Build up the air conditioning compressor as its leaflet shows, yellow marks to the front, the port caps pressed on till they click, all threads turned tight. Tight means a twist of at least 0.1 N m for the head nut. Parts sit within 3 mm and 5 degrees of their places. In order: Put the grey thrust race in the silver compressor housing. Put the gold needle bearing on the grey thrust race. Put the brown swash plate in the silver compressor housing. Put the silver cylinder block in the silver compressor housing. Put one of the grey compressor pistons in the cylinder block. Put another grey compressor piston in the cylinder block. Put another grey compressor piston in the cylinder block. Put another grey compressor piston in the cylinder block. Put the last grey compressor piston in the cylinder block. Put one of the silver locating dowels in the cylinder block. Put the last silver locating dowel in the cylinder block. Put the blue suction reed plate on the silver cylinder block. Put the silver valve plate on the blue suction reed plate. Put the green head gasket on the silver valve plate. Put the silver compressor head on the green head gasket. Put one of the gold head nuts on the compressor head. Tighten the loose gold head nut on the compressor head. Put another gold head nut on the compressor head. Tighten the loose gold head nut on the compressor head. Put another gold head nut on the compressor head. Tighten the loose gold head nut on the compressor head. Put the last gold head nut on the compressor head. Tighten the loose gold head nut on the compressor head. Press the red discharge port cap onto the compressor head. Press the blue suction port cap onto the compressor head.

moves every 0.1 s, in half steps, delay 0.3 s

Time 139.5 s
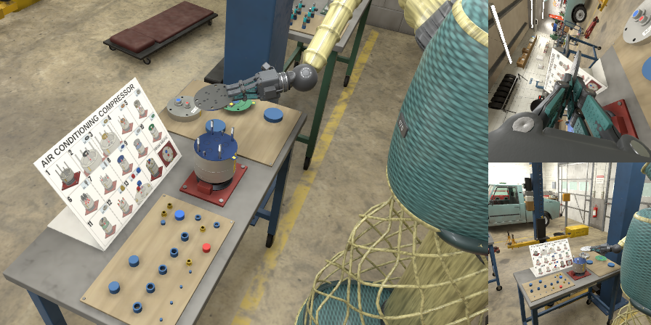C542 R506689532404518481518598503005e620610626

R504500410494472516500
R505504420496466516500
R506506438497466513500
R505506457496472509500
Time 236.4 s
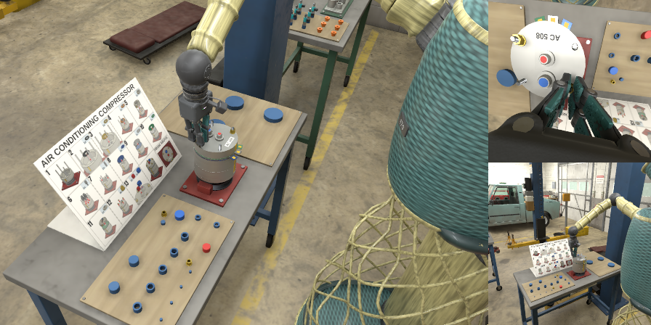C542 R484694487505600507438509422008e534573570

R501498498506602507500
R501498498506602507500
R501498498504602507500
R501498498504602507500e495452458
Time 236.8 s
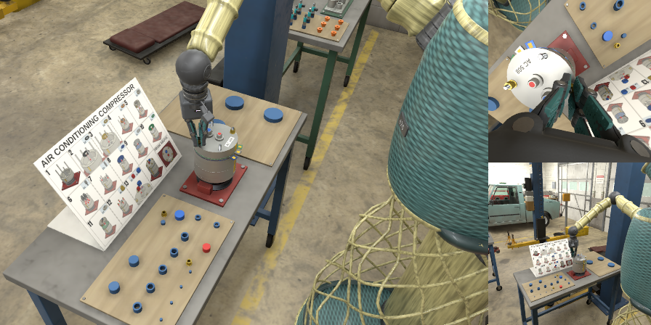C542 R484694487505600507400505496008e534568567

R501498498504604507500e494440448
R501498498506604507500
R501498498506604507500
R501498498504602507500
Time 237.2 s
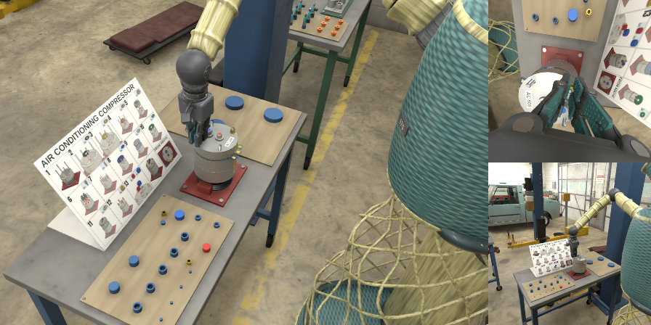C542 R484694487505600507421500561008e533563562

R501498498504604507500e499462459
R501498498504606507500
R501498498506608507500
R501498498506608507500
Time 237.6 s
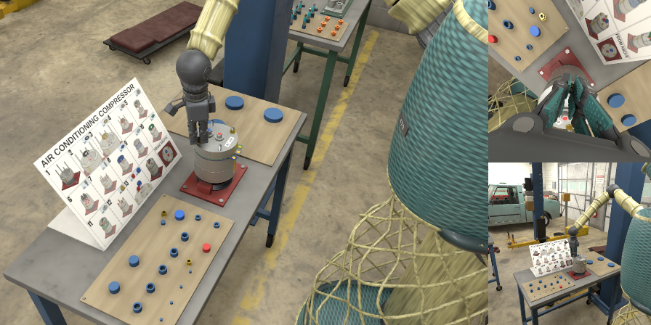C542 R484695487505600507488494599008e532555554

R501498498506610507500
R501498498506610507500e497458428
R501498498506612507500
R499498498506612509500
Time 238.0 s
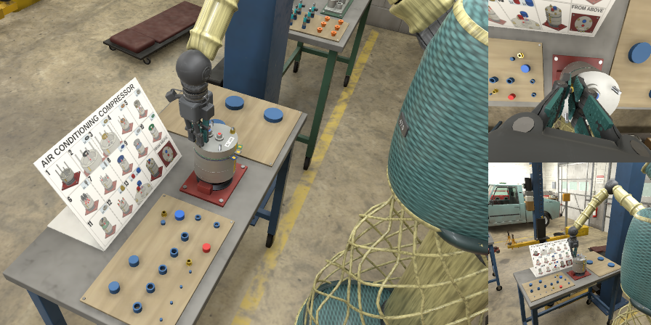C542 R484695487505600507573492568008e532545541

R499496498506592507500
R499496498503548503500
hold
hold
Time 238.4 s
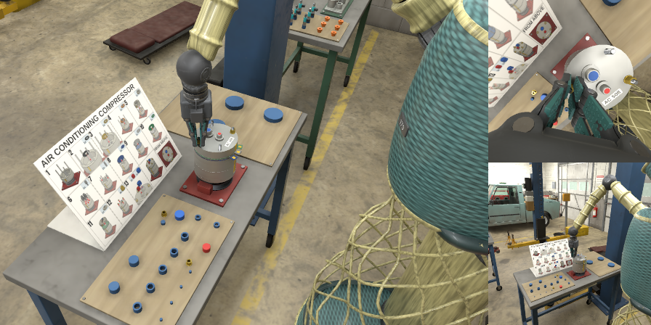C542 R484695487505600507600495501008e532538529

R499496498499450496510
R501496498496402493509
R501498498496388493500e501534572
R501502502496388493500
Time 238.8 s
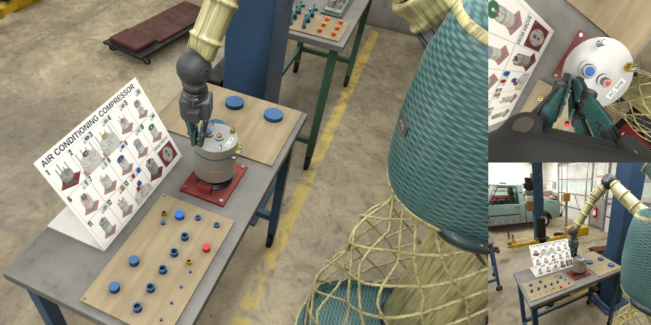C542 R484695487505600508600495503009e532538527

R500502500496388493500
R500500500496392493500e501538558
R502500499496394493500
R500500500496394493500
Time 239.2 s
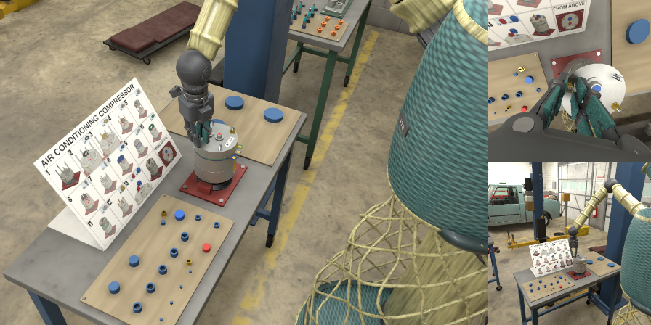C542 R484694487505600507562491578017e532546543

R500500500496396493500
R500500500496396493500
R502500499496396493500
R499500498496398493500
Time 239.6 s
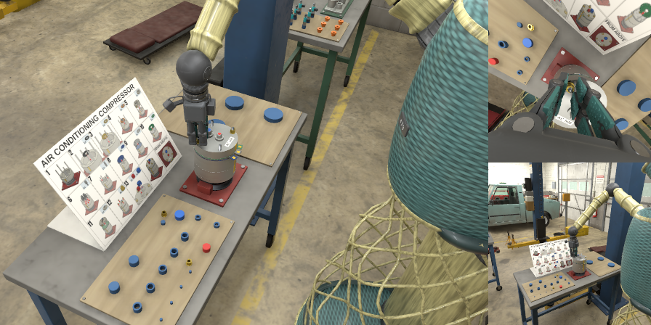C542 R484694487505600508485493599017e532554553

R500500500496398493500
R499500498496398493500
R502500499496398493500
R502500499496398493500
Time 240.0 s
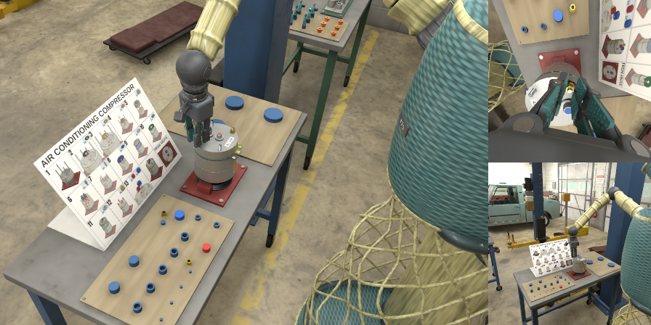C542 R484694487505600508425499566017e533559559

R499500498496398493500
R499502498496398493500
R500500500494398493500
R500500500494396493500
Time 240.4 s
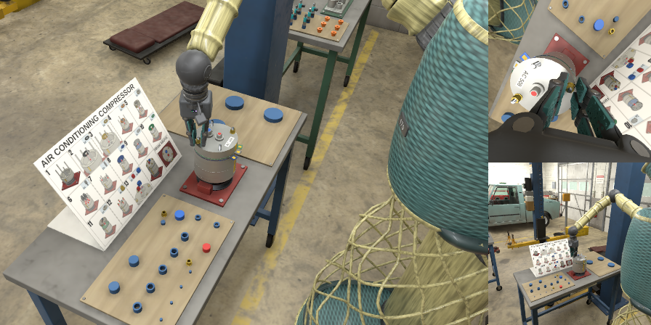C542 R484694487505600508400505494017e533565564

R500500500496398495500
R500500500496400495500
R501498498496398493500
R502500499496398493500
